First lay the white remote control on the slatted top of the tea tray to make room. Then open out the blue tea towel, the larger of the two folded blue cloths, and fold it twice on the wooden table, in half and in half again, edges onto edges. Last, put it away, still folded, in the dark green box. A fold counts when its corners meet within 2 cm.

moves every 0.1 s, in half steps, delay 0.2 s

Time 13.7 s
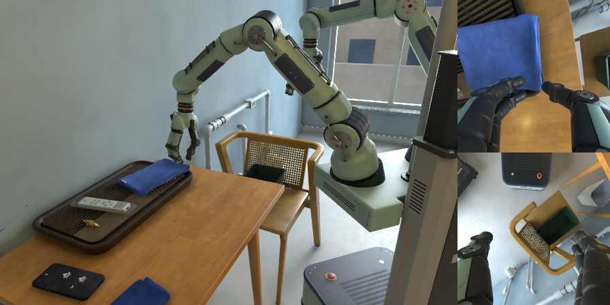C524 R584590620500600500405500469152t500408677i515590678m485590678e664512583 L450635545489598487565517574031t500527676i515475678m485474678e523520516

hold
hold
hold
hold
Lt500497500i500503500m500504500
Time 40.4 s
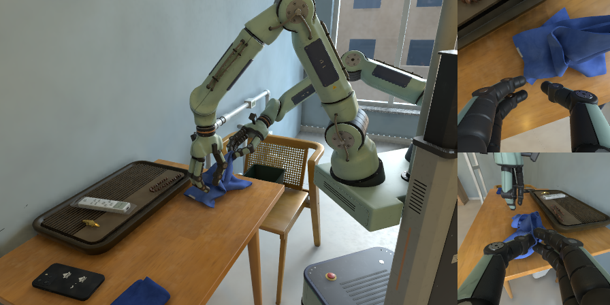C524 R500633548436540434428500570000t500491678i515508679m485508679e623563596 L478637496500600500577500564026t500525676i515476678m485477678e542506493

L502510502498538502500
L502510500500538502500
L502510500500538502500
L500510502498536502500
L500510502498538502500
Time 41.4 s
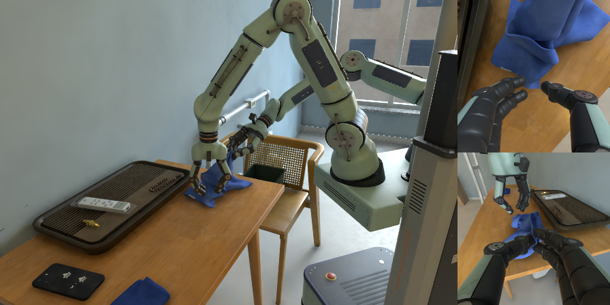C524 R500633548436540434428500570000t500491678i515508679m485508679e623563596 L478643497496600500600504502026t500525676i515476678m485477678e540507494

L500528502500518502500
L500536500
L500528500500502500500
hold
hold
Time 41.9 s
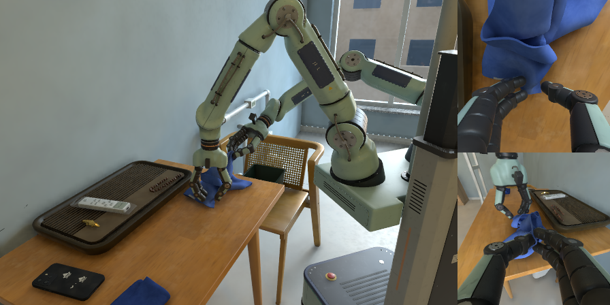C524 R500633548436540435428500570000t500491678i515508679m485508679e623563596 L478650497495600501599505484026t500525676i515476678m485477678e536509496

hold
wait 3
L500504500
L500508500
L500512500
L500512500
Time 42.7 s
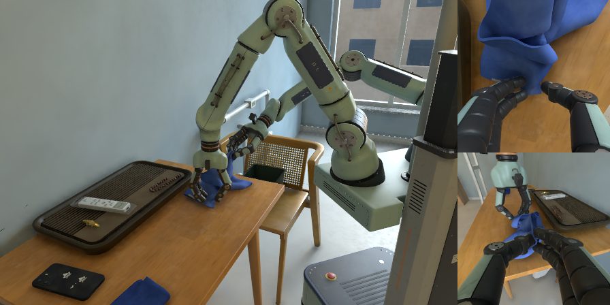C524 R500633548436540434428500570000t500491678i515508679m485508679e623563596 L478650497495600501599505484026t500525676i515476678m485477678e535510496

L500512500
L502510500
L502512500
L500500500
Lt500501501
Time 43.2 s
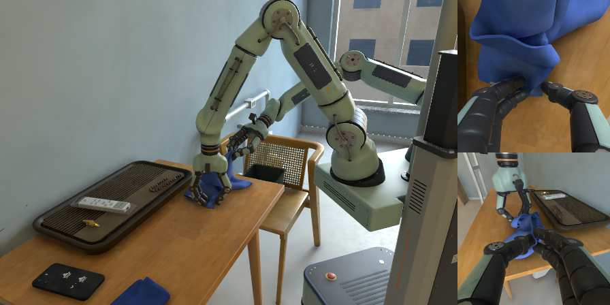C524 R500633548436540434428500570000t500491678i515508679m485508679e623563596 L478653497495600501599505484026t500525676i515476678m485477678e533511497

hold
hold
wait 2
Lt500498500i500502500m500502500
Lt500495500i500505500m500504500
hold
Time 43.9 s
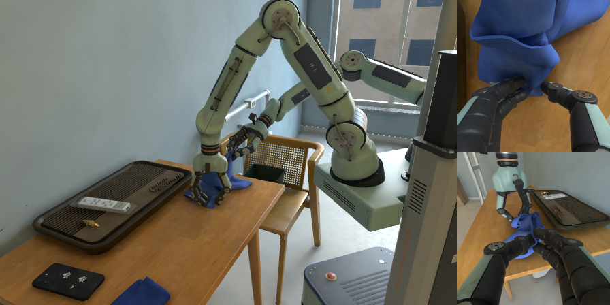C524 R500633548436540434428500570000t500491678i515508679m485508679e623563596 L478653497495600501599505484026t500525676i515477678m485477678e533511497

Lt500495500i500505500m500504500
Lt500495500i500505500m500504500
Lt500495500i500505500m500504500
Lt500495500i500505500m500504500
L502502500t500495500i500505500m500504500
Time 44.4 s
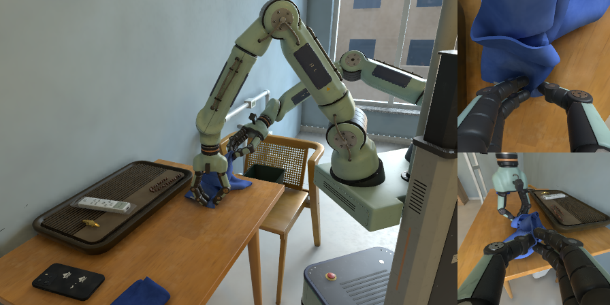C524 R500633548436540434428500570000t500491678i515508679m485508679e623563596 L478653497495600501599505484011t500517676i515484678m485483678e533511497

Lt500495500i500505500m500504500
Lt500495500i500505500m500504500
L500504500t500495500i500505500m500505500
Lt500495500i500506500m500505500
L500502500t500494499i500502499m500505500
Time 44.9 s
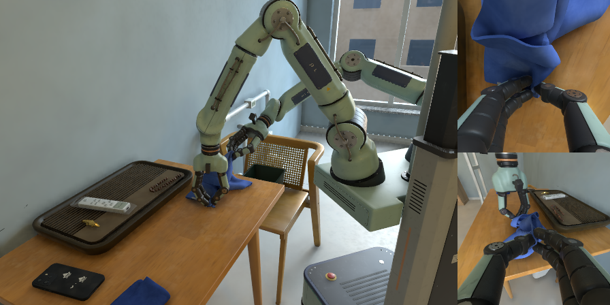C524 R500633548436540434428500570000t500491678i515508679m485508679e623563596 L478653497495600501599505484000t500511677i515489678m485487678e533511497

Lt500498499m500505500
Li500501499m500506500
Lm500507499
Lt500494498i500503499m500503498
Lt500491497i500506498m500505497
Lt500488495i500507497m500507496
hold
hold
Lt500490496
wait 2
R503480494502500498500 L499476490504498499500
R507458489503500495500 L495446478506498499500
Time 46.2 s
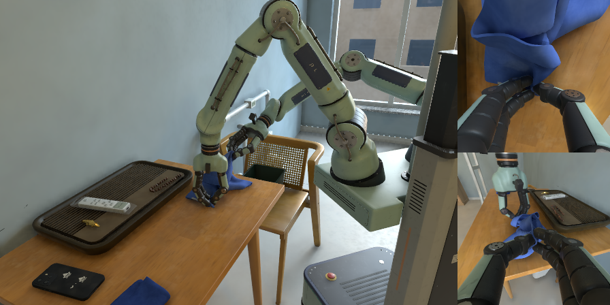C524 R500633548436540434428500570000t500491678i515508679m485508679e623563596 L478653497495600501599505484000t500510677i515489678m485491678e533511497

R509434481507498495500 L493414465510498499500
R511426478507498493500 L493400461514498496500
R509422475507500493500 L489396453514496496500
R510422472507500493500 L488398445514498496500
R512424470507498493500 L489402435512498496500
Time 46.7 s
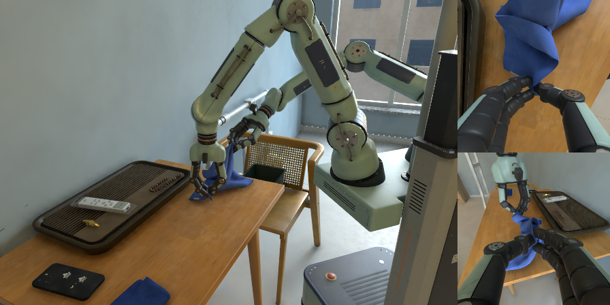C524 R502620544438546436428500569000t500491678i515508679m485508679e625547589 L477635490496600509599505487000t500509677i515489678m485491679e546504490

R512426468507498493500 L488406429512498496500
R509430466507498493500 L488412425512498496500
R509430466507500495500 L487414419512498496500
R509430464505500495500 L488416417510498497500
R511432466505498495500 L489416419510498497500
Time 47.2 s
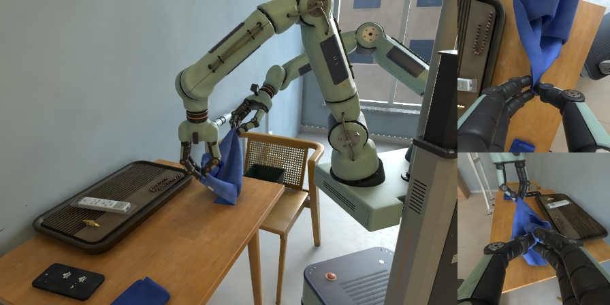C524 R505601536442553438427500569000t500491678i515508679m485508679e629532576 L474610473498598519599504489000t500509677i515489678m485491678e550503486

R511432466505498493500 L487418419512498496500
R511434466507498493500 L487418419512498498500
R515440462507498493500 L491422419512498498500
R521444459505500495500 L497426418510496497500
R528454456505500495500 L509440418510496497500
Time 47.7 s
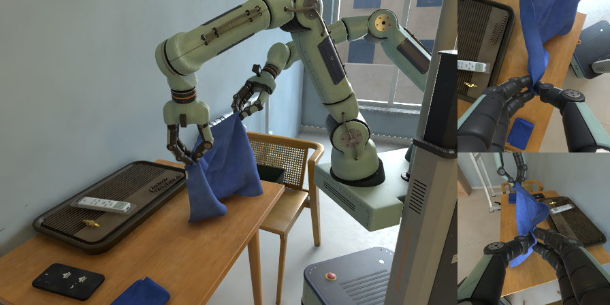C524 R507586528445559441427500568000t500491678i515508679m485508679e632523566 L471591454499596527600503491000t500509677i515489678m485491678e543506485

R536460451505498495500 L519454419512498496500
R543468450507498493500 L531466419512498498500
R551480446507498493500 L540478422512498498500
R557488444505498493500 L546486425510498497500
R555492448505500495500 L545492431510498497500
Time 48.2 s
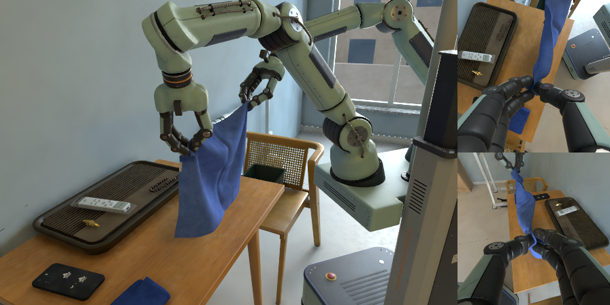C524 R515574517448564444426500568000t500491678i515508679m485508679e639514556 L474575434500593536600502494000t500509677i515489678m485491678e531516477

R550494453505500495500 L542494438510498497500
R548496455503498495500 L540496442508498497500
R541498462503498495500 L536496451506498499500
R530498472 L527498464506498499500
R523498479502500498500e515490480 L519498475
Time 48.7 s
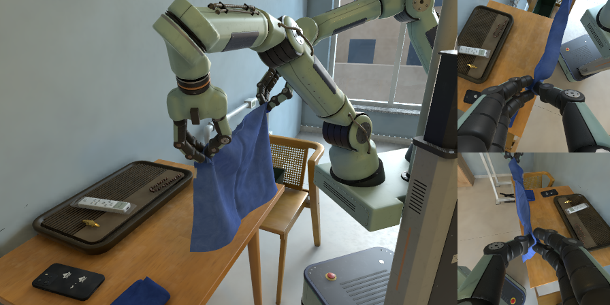C524 R529572503451569446426500567000t500491678i515508679m485508679e650506548 L485573416501590543600500496000t500509677i515489678m485491678e530523461

R520498483502500498500 L515500478504500497500
R514498488502498498500 L512498484
R507500495
hold
hold
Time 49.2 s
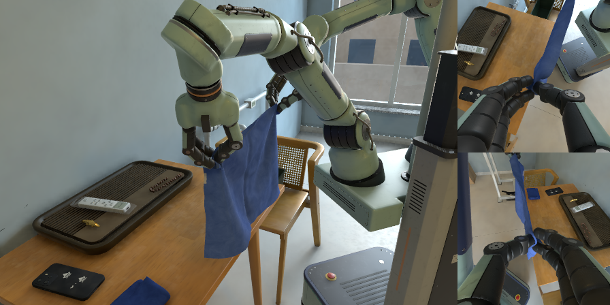C524 R535572497453571447426500567000t500491678i515508679m485508679e654503544 L490572409502588547600500496000t500509677i515489678m485491678e535526452

hold
L502498500
hold
hold
hold
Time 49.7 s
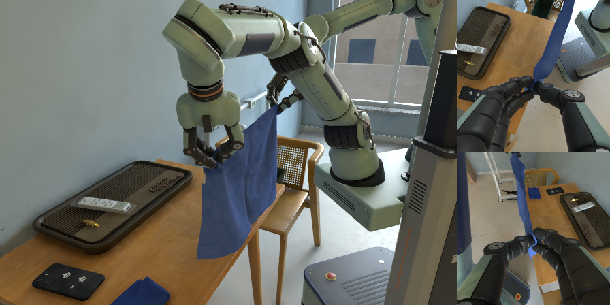C524 R535572497453571447425500567000t500491678i515508679m485508679e654503544 L490572409502588547600500496000t500509677i515489678m485491678e535526451

hold
hold
hold
hold
hold
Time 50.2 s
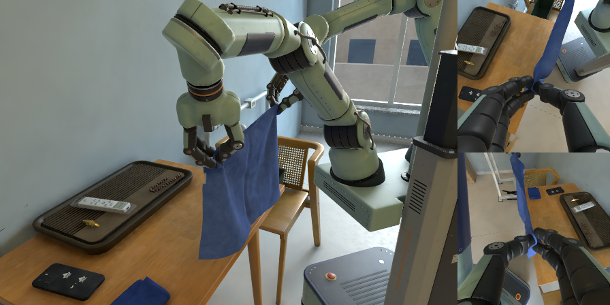C524 R535572497453571447425500567000t500491678i515508679m485508679e654504544 L490572409502588547600500496000t500509677i515489678m485491678e535526451

hold
hold
hold
hold
hold
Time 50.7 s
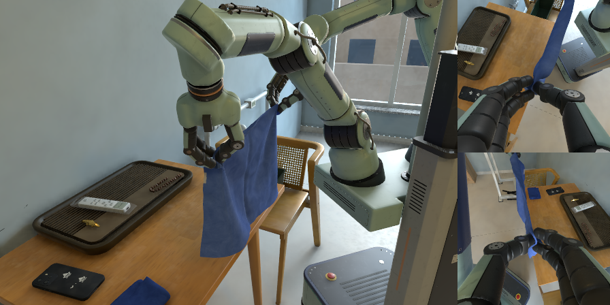C524 R535572497453571447425500567000t500491678i515508679m485508679e654504544 L490572409502588547600500496000t500509677i515489678m485491678e535526451

hold
hold
hold
hold
hold
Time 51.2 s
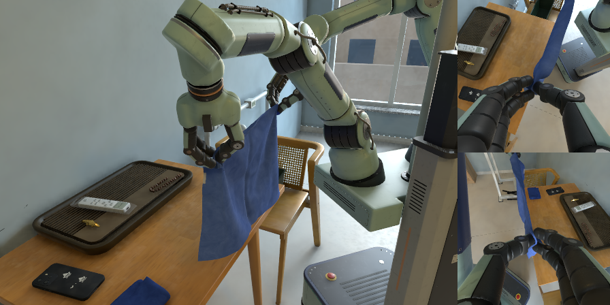C524 R535572497453571447425500567000t500491678i515508679m485508679e654504544 L490572409502588547600500496000t500509677i515489678m485491678e535526451

hold
hold
hold
hold
hold
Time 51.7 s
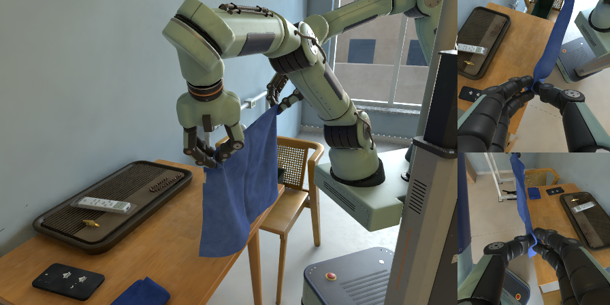C524 R535572497453571447425500567000t500491678i515508679m485508679e654504544 L490572409502588547600500496000t500509677i515489678m485491678e535526451

hold
hold
hold
hold
hold
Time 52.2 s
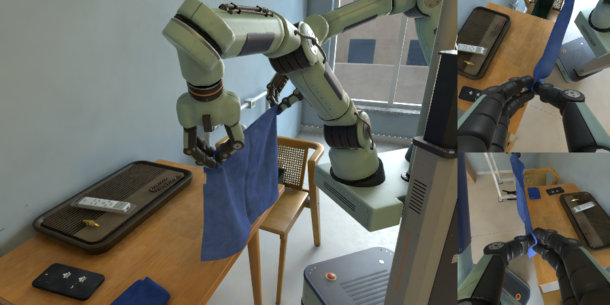C524 R535572497453571447425500567000t500491678i515508679m485508679e654504544 L490572409502588547600500496000t500509677i515489678m485491678e535526451

hold
hold
hold
hold
hold
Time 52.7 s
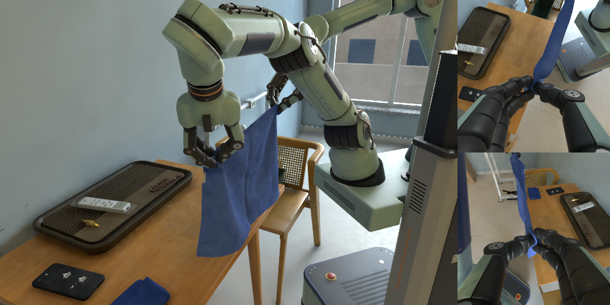C524 R535572497453571447425500567000t500491678i515508679m485508679e654504544 L490572409502588547600500496000t500509677i515489678m485491678e535526451

hold
hold
hold
hold
hold
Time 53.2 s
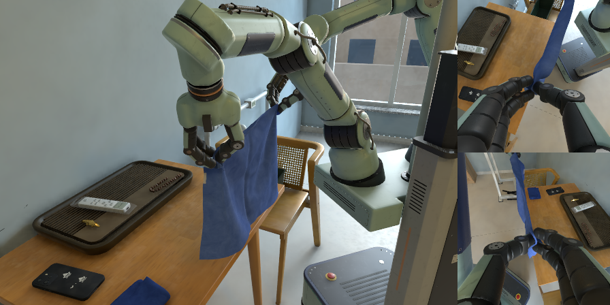C524 R535572497453571447425500567000t500491678i515508679m485508679e654504544 L490572409502588547600500496000t500509677i515489678m485491678e535526451

hold
hold
R508518499 L517516490496500501500
R516538498500502500500 L533536477492500501500
R520558497 L539556472492500503500
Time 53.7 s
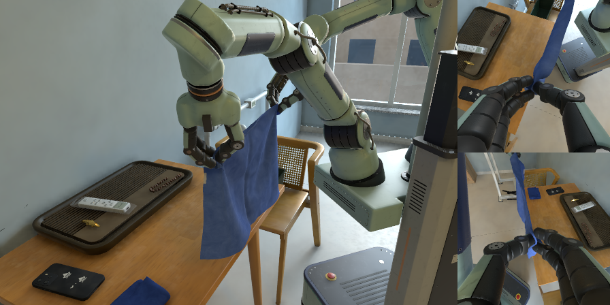C524 R535572497453571447425500567000t500491678i515508679m485508679e654503544 L490572409502589546600500496000t500509677i515489678m485491678e535525452

R518570500 L537570475492500501500
R510588499 L522588485
R502602502 L505600495496500501500
R491608505 L490604503
R481604511 L479602509e467522511
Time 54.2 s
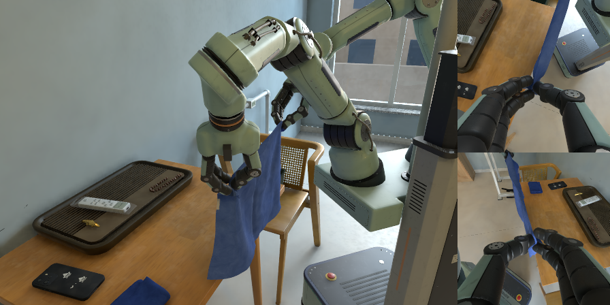C524 R539590496453571448426500567000t500491678i515508679m485508679e651506548 L498590404501591542600500496000t500509677i515489678m485491678e532525456

R466594519500510502500 L460592520498496500500
R455584524500518502500 L444582530498494500500
R446572530500522500500 L430570536498494500500
R438564533498524500500 L423562539500494500500
R432560536500524500500 L417558542500494500500
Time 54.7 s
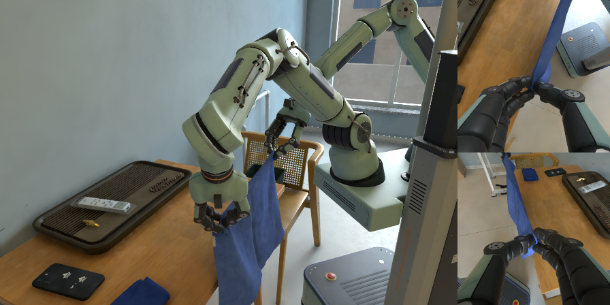C524 R531615500449571452431500573000t500491678i515508679m485508679e636516555 L489615408500591542600501499000t500509677i515489678m485491678e523531458

R430558536500522502500 L419558542500494500500
R430552536500522502500 L419554542498494502500
R429548538500522502500 L419548542498492502500
R426540536500520502500 L421540539500494502500
R426536536500518502500 L424534537500494502500
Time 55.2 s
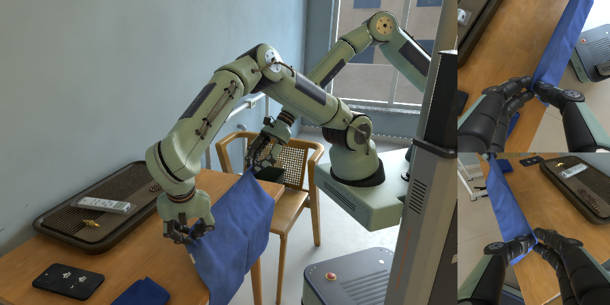C524 R515629509441571461445501583000t500491678i515508679m485508679e625526555 L470629418499591542600500503000t500509677i515490678m485491678e516539461

R424532537500516502500 L427532538
R425528539500516502500 L427528538500496500500
R423526539500516502500 L424526537500494502500
R423524539500518502500 L424528537500494502500
R423524541500518502500 L425528539500496502500
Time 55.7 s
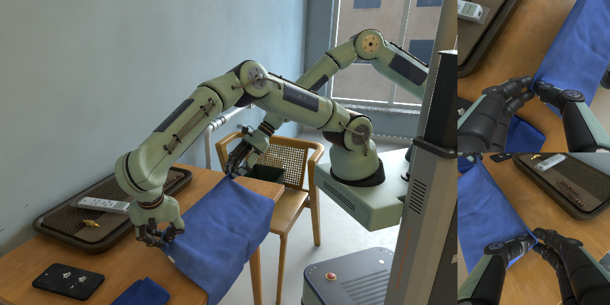C524 R495640519436571471459501591000t500491678i515508679m485508679e611542546 L448639429497591542600500508000t500509677i515490678m485491678e506551464

R423524539500516502500 L425526539500496502500
R423526539500516502500 L426526536500494502500
R424524537502516502500 L428526534
R440518531502512502500 L441520528500496502500
R456512518500510502500 L458514520
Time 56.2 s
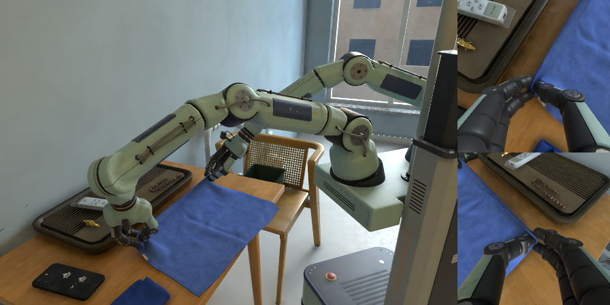C524 R477646528433571479471501596000t500491678i515508679m485508679e603557538 L430645438495591542599500512000t500509677i515490678m485491678e501563464

R478504513 L479504511
R490498503
hold
hold
hold
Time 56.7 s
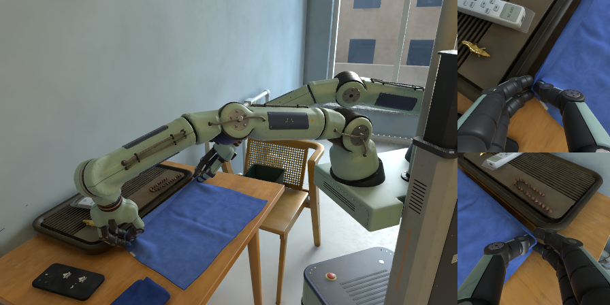C524 R467650533431571484478501598000t500491678i515508679m485508679e598571534 L421649443494591542599500513000t500509677i515490678m485491678e498574463

hold
R517476494 L515478492
R532452485 L532454483
R547430475 L545432474
R554432468500498500500 L550428467
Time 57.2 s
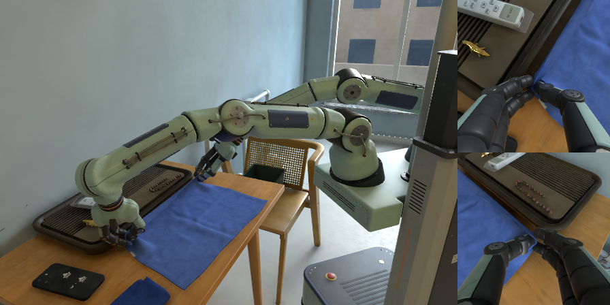C524 R470645532431570484478500598000t500491678i515508679m485508679e601563534 L423645442493591542599501513000t500509677i515490678m485491678e499568464

R560436453500486498500e543408492 L547436459500502498500
R567444444502474498500 L546444453500506498500
R572458436502466498500 L545458447500510498500
R576476433500464498500 L545474447500510498500
R577500441500466498500 L548498453500510498500
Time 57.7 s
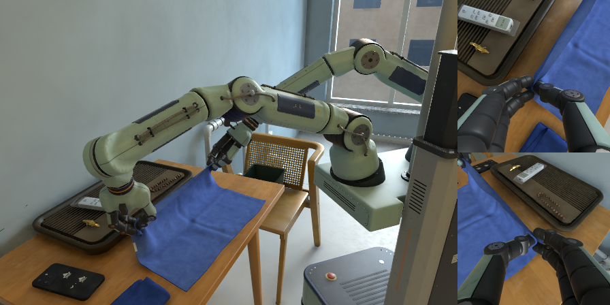C524 R486630519434570475464499593000t500491678i515508679m485508679e611540534 L435630431495591542599501510000t500509677i515490678m485491678e505557460

R576520451500468500500 L549518463500510498500
R575538459500470498500 L548536469500508498500
R572546466498472498500 L547544475498508500500
R562548469498478498500 L543546478498506500500
R551548477498484498500 L540542482
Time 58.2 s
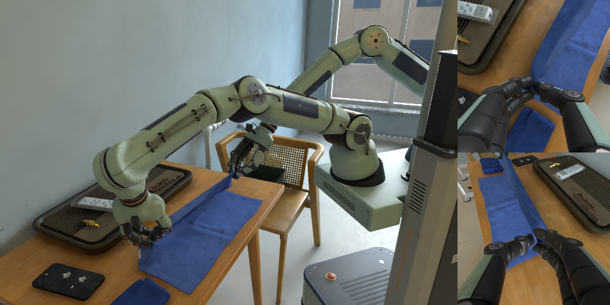C524 R506635505443571459440499580000t500491678i515508679m485507679e617534549 L448635421499591542600500502000t500509677i515490678m485491678e508555456

R542546480 L536542481500502498500
R536544485 L534542483
R532542485500498500500 L530540484
R527536488 L526536486
R517522494 L517522492
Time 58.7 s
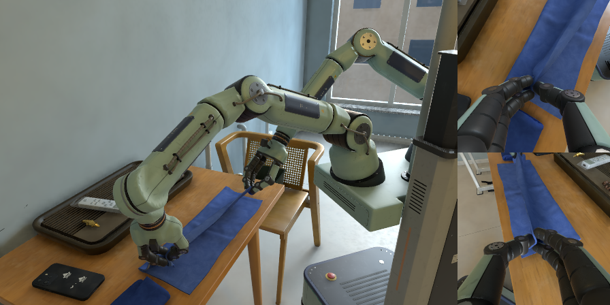C524 R516646500446571454435500576000t500491678i515508679m485507679e616538558 L456645417500591542600499500000t500509677i515490678m485491678e508555455

hold
hold
hold
R500500500
L502498498495502497500
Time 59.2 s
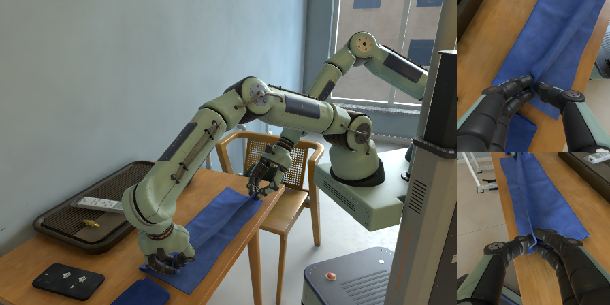C524 R519649499446571454434499575000t500491678i515508679m485507679e615542563 L459649416500591541600499500000t500509677i515490678m485491678e509556454

R502500500 L505496495490506487500
R504498499 L507494495485510478500
R506498499 L509494495480512474500
L509494495480512472500
R504498499 L511494494480512470500
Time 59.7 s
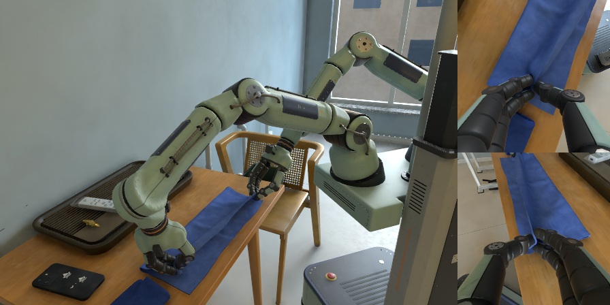C524 R519649498446571454434499575000t500491678i515508679m485507679e615542564 L461648414514594532599487495000t500509677i515490678m485491678e506558458

R504500499 L509496493480512470500
R504500499 L507496495480512470500
R506502499 L508502497483510476500
R508508497 L502514500488508484500
R506508497 L500516500m500507497
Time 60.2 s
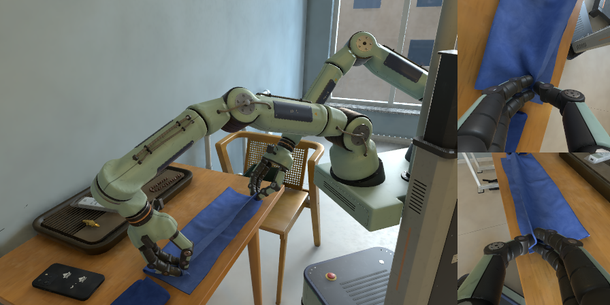C524 R520649498446571454434499576000t500491678i515508679m485507679e615542564 L464648413539591513592462490000t500510677i515490678m485491678e501566462

L500510500497502496500
hold
hold
hold
Rt500511495i500491496m500492497 Lt500492496i500505498m500505498
Rt500500497i500501498m500502498 Lt500502498i500497499m500498499
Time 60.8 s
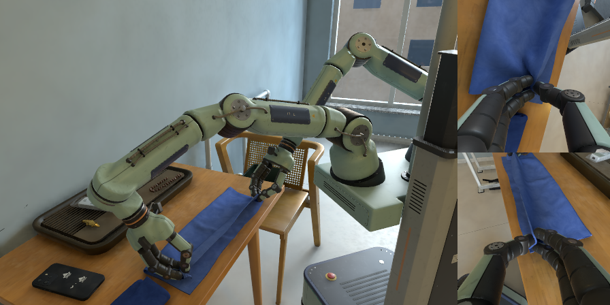C524 R521650498446571454434499575000t500491678i515508679m485507679e615543565 L464650413543590510590458489000t500510677i515490678m485491678e500568463

Rt500488499i500512499m500512499 Lt500512499i500489500m500489500
Rt500484499i500515499m500516499 Lt500515499i500487500m500486500
Rt500485500i500514500m500515501 Lt500513501i500489501m500488501
R502500500t500493500i500507500m500508501 Lt500506500
Li500498500
hold
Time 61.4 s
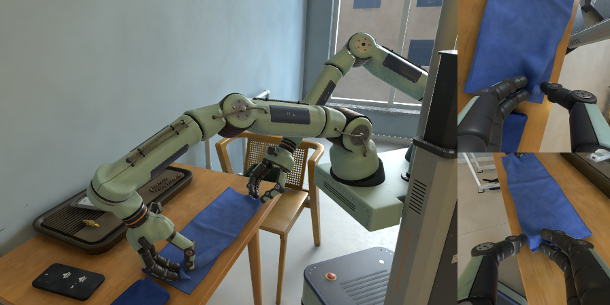C524 R521651498446571454434499575024t500476676i515522678m485522678e615543565 L464650412543590509590458489024t500524677i515478678m485478678e500568463

hold
Lm500498500
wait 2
R506476513 L500482500
R514452530 L500466500500500502500
R521436552 L504458497497496506500
R527438567 L508464497494490513500m500501500
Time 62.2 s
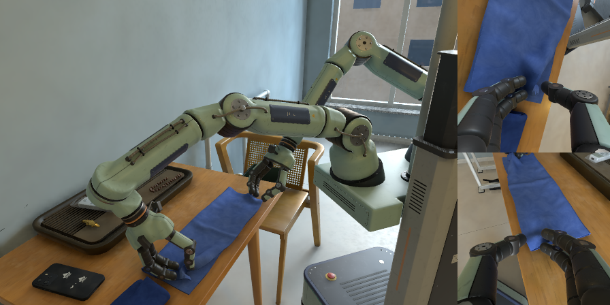C524 R522646501446571454435499576026t500475676i515523678m485524678e618539566 L463646412542590510591459489027t500525676i515477678m485476678e500567463

R528442583 L507468495493486519500e516430530
R531446593 L507472495489482524500
R532450599 L509476495487480526500
R529454593 L510480497487480526500
R524464573 L507482495491484521500
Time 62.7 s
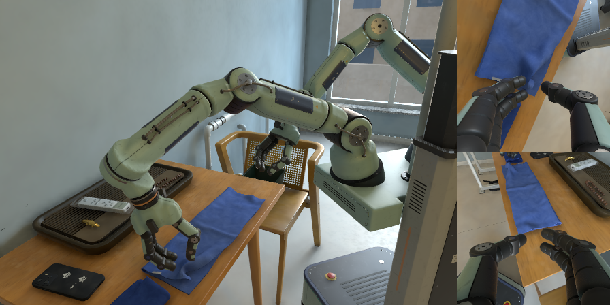C524 R529633519446570454435499576026t500475676i515523678m485524678e630528571 L465640411527596507596472502026t500525676i515477678m485477678e503553469

R517476552 L504488497494490515500
R508488527 L502494498495494507500
L500498500498498502500
hold
hold
